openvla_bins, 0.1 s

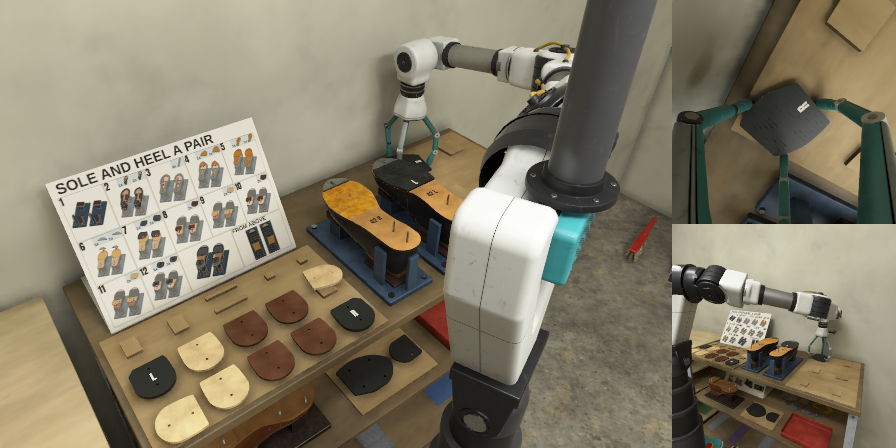R 187 -162 1488, 0 78 62, 63 48 -61, 111, tips 0 -61 200, 54 31 199, -54 31 200. Base. Camera 823, 0 -78 -62

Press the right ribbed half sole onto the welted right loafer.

128 128 128 128 128 128 134 128 133 127 123 125 128 134 124 127 128 128 128
